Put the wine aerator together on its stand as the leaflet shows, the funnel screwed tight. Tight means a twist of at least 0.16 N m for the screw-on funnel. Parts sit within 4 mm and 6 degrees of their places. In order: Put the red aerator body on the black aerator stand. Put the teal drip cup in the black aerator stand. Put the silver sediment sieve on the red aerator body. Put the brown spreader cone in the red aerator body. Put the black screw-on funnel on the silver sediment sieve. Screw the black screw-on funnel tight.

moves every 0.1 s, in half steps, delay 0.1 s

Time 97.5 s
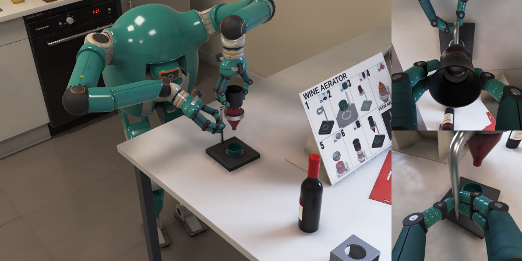C532 R509721603579550465460500408003t500489645i512510646m488509647e397681587 L520687588500600500587500549049t500533645i512467646m488467646e549639656

L500506500502536499500
L500506500500536500500
L500506500500536500500
L502506499499538498500
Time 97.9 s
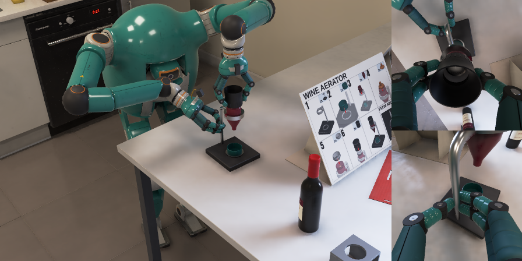C532 R509721603579550465460500408003t500489645i512510646m488509647e397681587 L520687588500600500597500524049t500533645i512467646m488467646e549640656

L502506499501538497500
L500506500502536499500
L500506500500536500500
L502506499500536500500
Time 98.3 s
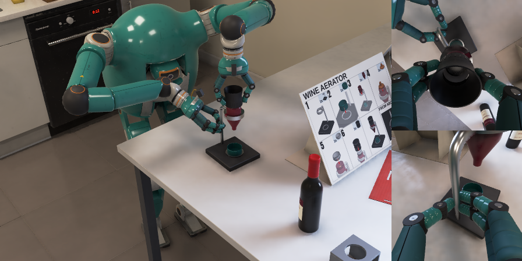C532 R509721603579550465460500408003t500489645i512510646m488509646e397681587 L520687588500600500600500494049t500533645i512467646m488467646e549641655

L502506499502536499500
Rt500511495i500490495 L502506499502536499500
L502506499500536500500
L500506500499536498500
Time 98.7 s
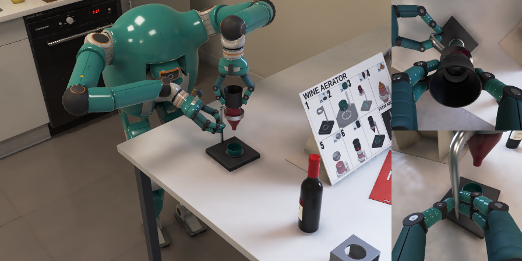C532 R508721603579550465460500408003t500489645i512510646m488509646e397681587 L520687587500600500596500471049t500533645i512467646m488467646e549642655

L500506500499536498500
L500506500500536500500
L502504499502536499500
L502504499502536499500
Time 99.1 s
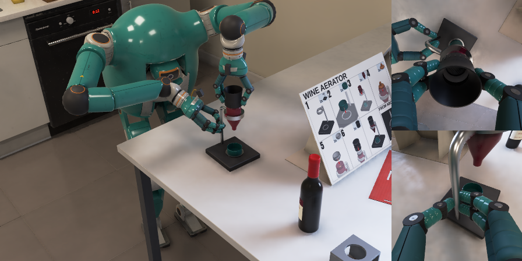C532 R509721603579550465460500408003t500489645i512510646m488509646e397681587 L520687587500600499585499447049t500533645i512467646m488467646e549643655

L500504500500536500500
L500504500500536500500
L500504500499536498500
L500504500499536498500
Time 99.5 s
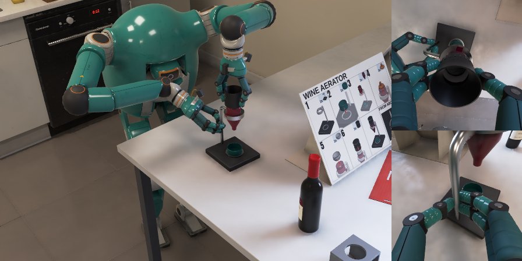C532 R509721603579550465460500408003t500489645i512510646m488509646e397681587 L520687587500600500567500426049t500533645i512467646m488467646e549644654

L502504499500536500500
L502506499500538500500
L502506499500536500500
L502504499502534499500
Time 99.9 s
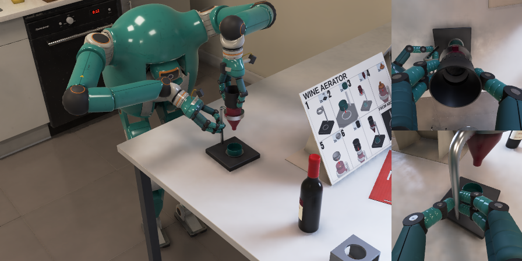C532 R509721603579550465460500408003t500489645i512510646m488509646e397681587 L520687587500600499545499411049t500533645i512467646m488467646e549644654

L502504499502522499500
hold
hold
L500506500499516498500
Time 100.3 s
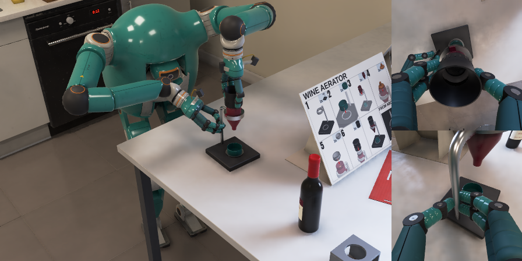C532 R509721603579550465460500408003t500489645i512510646m488509646e397681587 L520687587500600500530500405049t500533645i512467646m488467646e549645654

L500506500499532498500
L502504499500538500500
L502506499500538500500e503498501
L502506499500538500500
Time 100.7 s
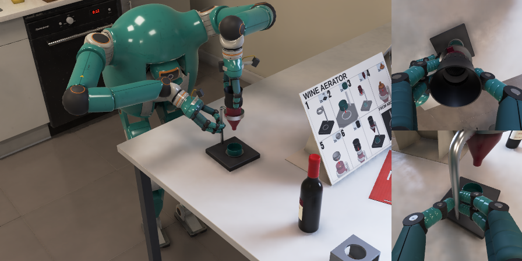C532 R509721603579550465460500408003t500489645i512510646m488509646e397681587 L520687587500600499512499401049t500533645i512467646m488467646e549645654

L502506499500538500500
L501506502500538500500
L500506500500538500500
L502506499500538500500
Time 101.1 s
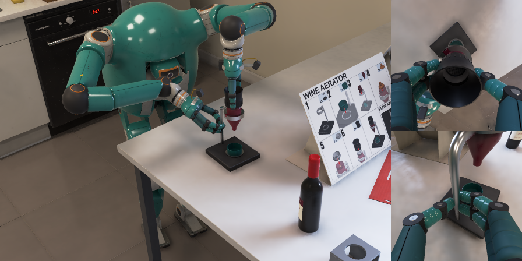C532 R508721603579550465460500408003t500489645i512510646m488509646e397680588 L520687587500600499484499401049t500533645i512467646m488467646e550645654

L500506500499536498500
L500504500499536498500
L500504500500538500500
L500506500500538500500
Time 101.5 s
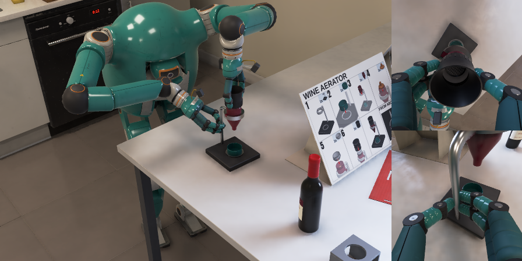C532 R509721603579550465460500408003t500489645i512510646m488509646e397680588 L520687587500600499458499409049t500533645i512467646m488467646e550646654

L500506500500538500500
L500504500500538500500
L500504500500538500500
L500506500500538500500
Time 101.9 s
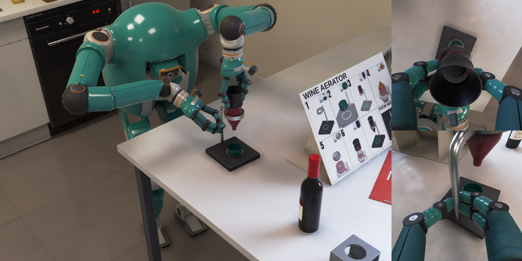C532 R509721603579550465460500408003t500489645i512510646m488509646e397680588 L519687587500600499434499425049t500533645i512467646m488467646e550646654

L500506500500538500500
L500506500500538500500
L500506500500538500500
L500506500500538500500
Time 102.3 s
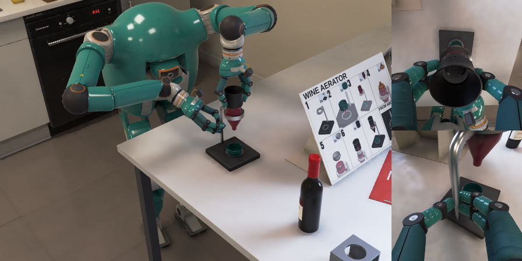C532 R508721603579550465460500408003t500489645i512510646m488509646e397680588 L519687587500600499416499446049t500533645i512467646m488467646e550647654

L500506500500538500500
L500506500502538499500
L500506500502538499500
L500506500500538500500
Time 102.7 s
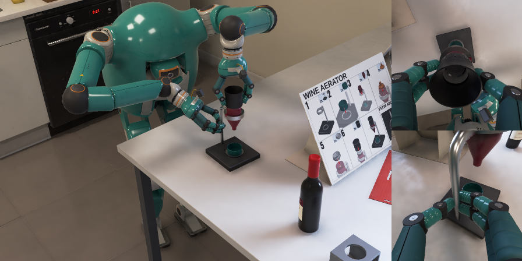C532 R509721603579550465460500408003t500489645i512510646m488509646e397680588 L519687587500600499404500472049t500533645i512467646m488467646e550648653

L500506500500538500500
L500506500500538500500
L500506500500538500500
L500506500500538500500
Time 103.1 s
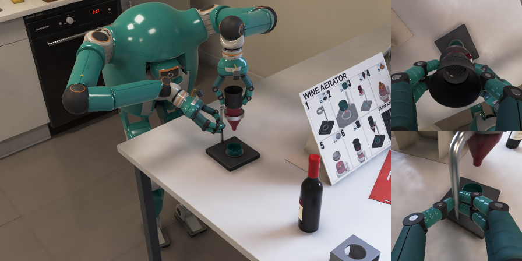C532 R508721603579550465460500408003t500489645i512510646m488509646e397680588 L519687588500600499400500500049t500533645i512467646m488467646e550648653

L500506500500538500500
L500506500500538500500
L500506500502538499500
L500506500502538499500
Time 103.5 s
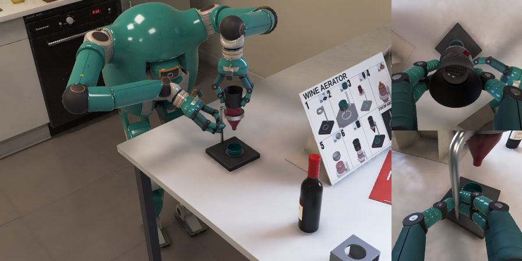C532 R509721603579550465460500408003t500489645i512510646m488509646e397680588 L519687588500600499404500527049t500533645i512467646m488467646e551649653

L500506500500538500500
L500506500500538500500
L500506500500538500500
L500506500502538499500
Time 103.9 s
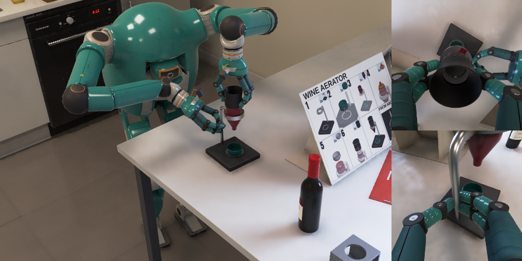C532 R509721603579550465460500408003t500489645i512510646m488509646e397680588 L519687588500600499415500553049t500533645i512467646m488467646e551649653

L500506500502538499500
L500506500500538500500e501490504
Re499506496 L500506500500538500500
L500506500500538500500e501494502
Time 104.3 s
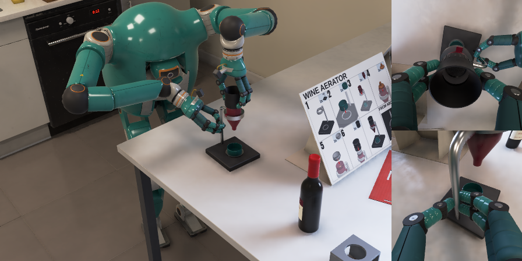C532 R508721603579550465460500408003t500489645i512510646m488509646e397680588 L519687588500600499433500575049t500533645i512467646m488467646e550649653

L500504500500538500500
L500504500500538500500
L500506500502536499500
L500506500502536499500
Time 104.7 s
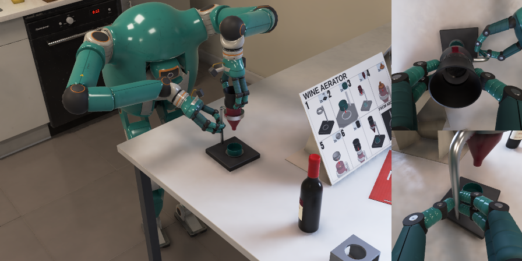C532 R508721603579550465460500408003t500489645i512510646m488509646e397680588 L519687588499600499457500590049t500533645i512466646m488467646e551648654

L500504500500538500500
L502506499500538500500
L502506499500538500500
L500506500502538499500
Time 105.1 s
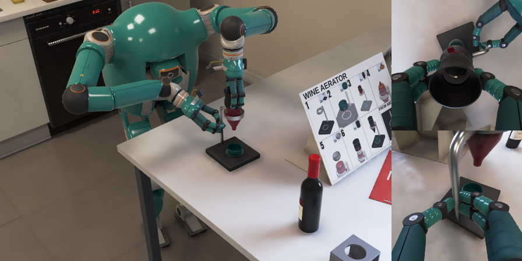C532 R508721603579550465460500408003t500489645i512510646m488509646e397680588 L520687588500600499484500599049t500533645i512467646m488467646e551648654

L500506500502538499500
L502504499500538500500
L500504500500534500500
L500504500500522500500
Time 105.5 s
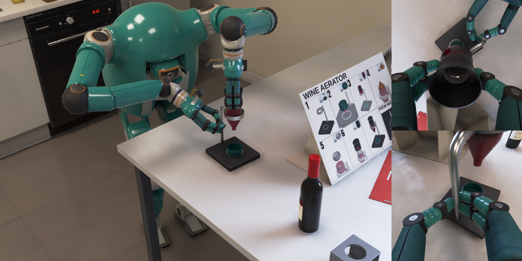C532 R508721603579550465460500408003t500489645i512510646m488509646e397680588 L520687588499600500515501599049t500533645i512467646m488467646e551649653

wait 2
Lt500491498i500507499m500506499
Lt500497500i500502500m500502500
Lt500501500i500499500m500499500
Lt500502500i500498500m500498500
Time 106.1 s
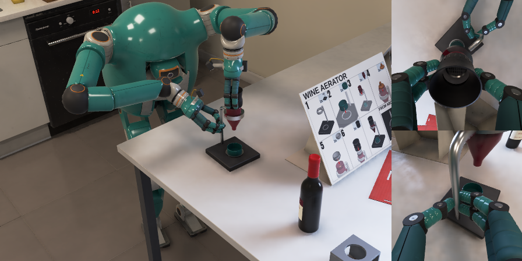C532 R508721603579550465460500408003t500489645i512510646m488509646e397680588 L520687588499600499522501598050t500533645i512466646m488467646e551649653

L500504500t500503500i500497500m500497500
Lt500504500i500496500m500496500
Lt500508500i500494500m500493500
Lt500506500
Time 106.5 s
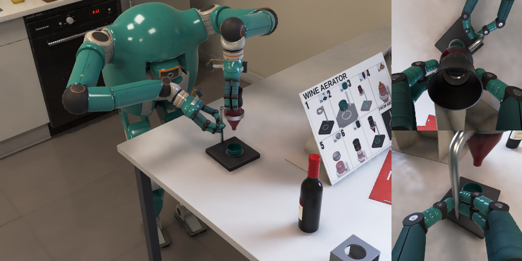C532 R508721603579550465460500408003t500489645i512510646m488509646e397680588 L520688588500600500522500598056t500537645i512463646m488464646e551650653

hold
hold
hold
hold
L500498500500496500500
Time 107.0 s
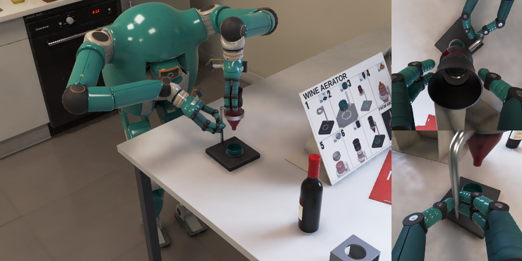C532 R508721603579550465460500408003t500489645i512510646m488509646e397680588 L520688588500600500522500598067t500542645i512459646m488459646e551649653

L500498500500478500500
L500498500502456499500
L498500501502430499500
L498500501500410500500
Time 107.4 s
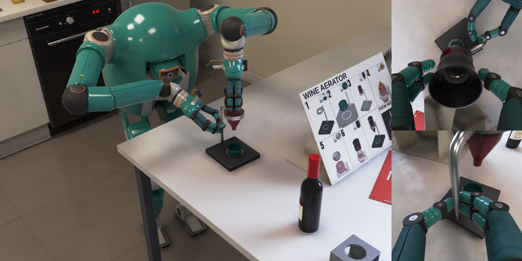C532 R508721603579550465460500408003t500489645i512510646m488509646e397680588 L520688588500600500498500600067t500542645i512459646m488458646e550649653

L500500500500400500500
L500500500500398500500
L497500499500398500500
L497500499500398500500
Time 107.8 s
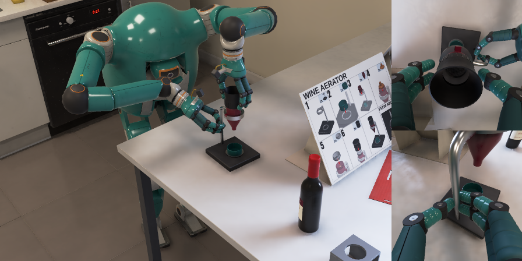C532 R508721603579550465460500408003t500489645i512510646m488509646e397680588 L519688588500600500431500572067t500542645i512459646m488458646e550648653

L499500498500398500500
L500500500500400500500
L500500500500400500500
L499500498500398500500e499488503
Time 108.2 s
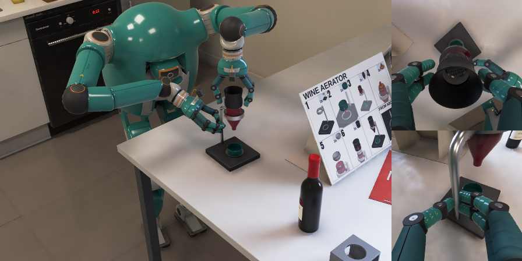C532 R508721603579550465460500408003t500489645i512510646m488509646e397680588 L519688588500600500400500504067t500542645i512459646m488458646e550647653

L499500498500398500500
L500500500500398500500
L503506501500398500500
L502498499500398500500
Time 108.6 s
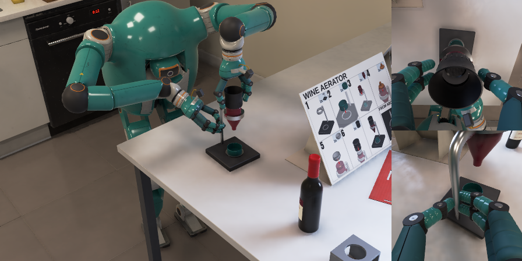C532 R508721603579550465460500408003t500489645i512510646m488509646e397679588 L519688587500600500432500426067t500542645i512459646m488458646e550645654

L502500499500398500500
L499500498500400500500
L502500499500398500500e497486503
L502500499500398500500
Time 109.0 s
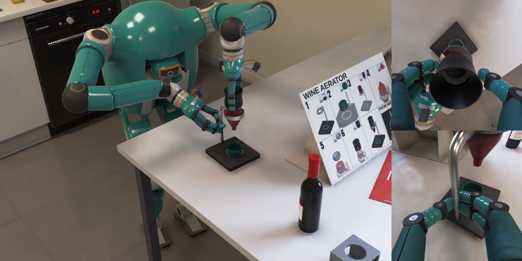C532 R509721603579550465460500408003t500489645i512510646m488509646e397679588 L520688587500600500493500400067t500542645i512459646m488458646e550644654

L503498501500398500500
L501498502501398502500
L500500500501398502500
L502500499500400500500
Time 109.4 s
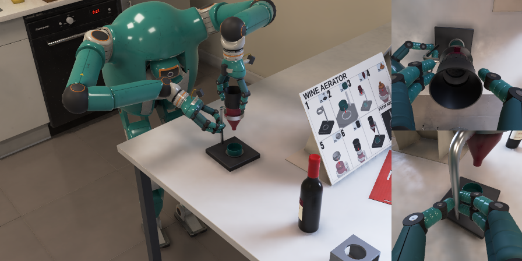C532 R508721603579550465460500408003t500489645i512510646m488509646e397680588 L520688587499600500564500423067t500542645i512459646m488458646e549642655

L501500502500400500500
L501500502500398500500
L501500502500398500500e493484505
L500500500500398500500
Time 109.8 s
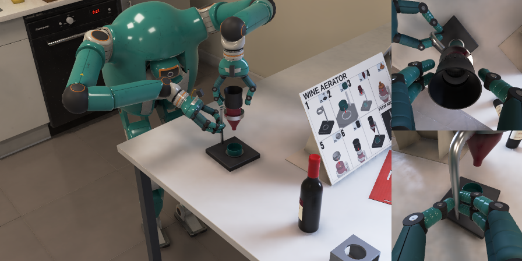C532 R508721603579550465460500408003t500489645i512510646m488509646e397680588 L520688588500600499599500489067t500542645i512459646m488458646e549640656

L501500502502398499500
L498494501500402500500
L499502503501420502500
L499500503500442500500
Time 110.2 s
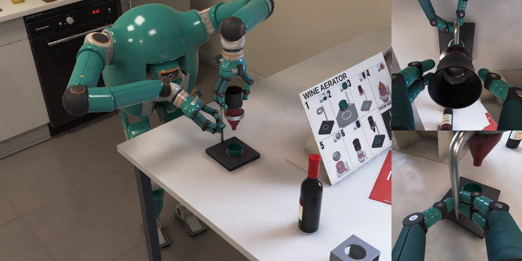C532 R508721603579550465460500408003t500489645i512510646m488509646e397681587 L520688588500600500581500559067t500542645i512459646m488458646e548637657

L502500499500468500500
hold
L500502500
hold
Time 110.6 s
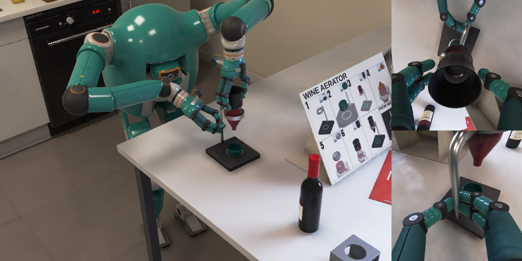C532 R508721603579550465460500408003t500489645i512510646m488509646e397681587 L520688588500600500567500574067t500542645i512459646m488458646e547636657

Lt500495500i500504500m500504500
Li500505500m500505500
Lt500495500i500505500m500505500
Lt500495500i500505500m500505500
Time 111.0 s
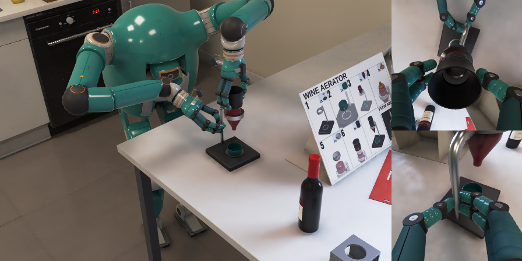C532 R508721603579550465460500408003t500489645i512510646m488509646e397681587 L520688588500600500567500574058t500538645i512463646m488462646e548636657

Lt500495500i500505500m500505500
Lt500495500i500505500m500505500
Lt500496500i500499500m500505500
Lt500498500i500501500m500501500
Lt500495500i500504500m500503500
Lt500493499i500507499m500505499
hold
Lt500492498i500508499m500507499
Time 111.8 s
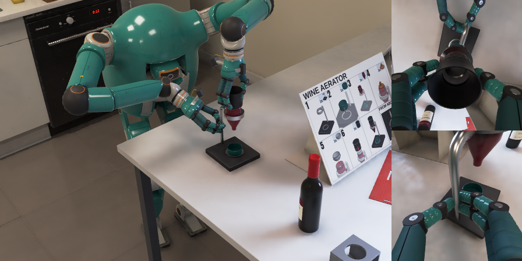C532 R508721603579550465460500408003t500489645i512510646m488509646e397681587 L520688588500600500567500574050t500533645i512466646m488467646e548636657

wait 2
L500502500500516500500
L500502500500530500500
L500502500500536500500
L500502500500536500500
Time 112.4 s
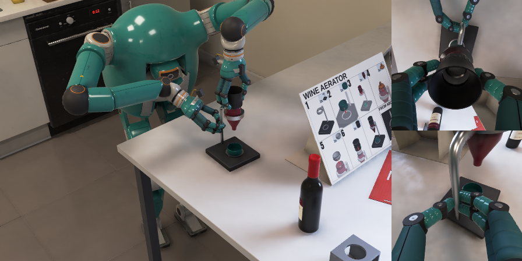C532 R508721603579550465460500408003t500489645i512510646m488509646e397681587 L520688588500600500577500563050t500533645i512466646m488467646e548637657

L500502500500536500500
L500502500500536500500
L500502500500536500500
L500502500500536500500
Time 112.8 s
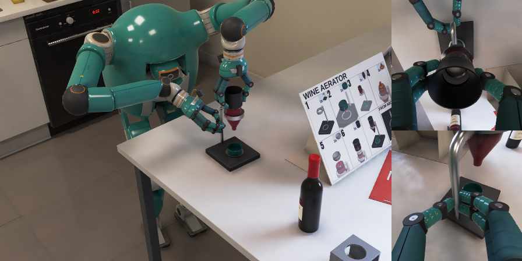C532 R508721603579550465460500408003t500489645i512510646m488509646e397681587 L520688588500600500592500540049t500533645i512466646m488467646e548638657

L500502500500536500500
L500502500499536498500
L500502500499536498500
L500502500500536500500
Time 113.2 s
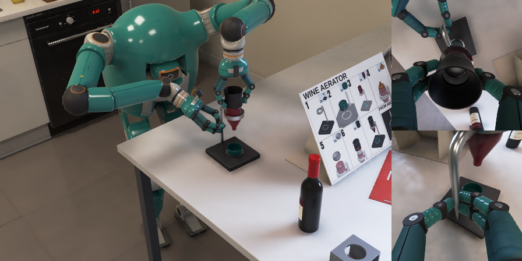C532 R508721603579550465460500408003t500489645i512510646m488509646e397681587 L520688588500600499599500513049t500533645i512466646m488467646e549639656

L502502499502536499500
L502502499502536499500
L500502500500536500500
L500502500500536500500
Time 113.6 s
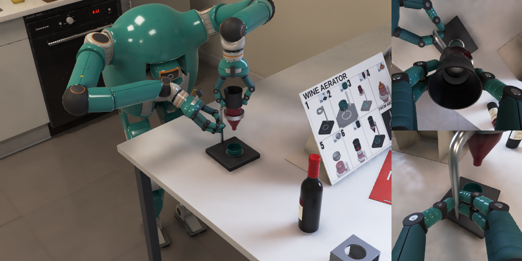C532 R508721603579550465460500408003t500489645i512510646m488509646e397681587 L520688588500600500599500486049t500533645i512466646m488467646e548640656

L500502500500536500500
L502502499500536500500
L502502499500536500500
L500502500500536500500
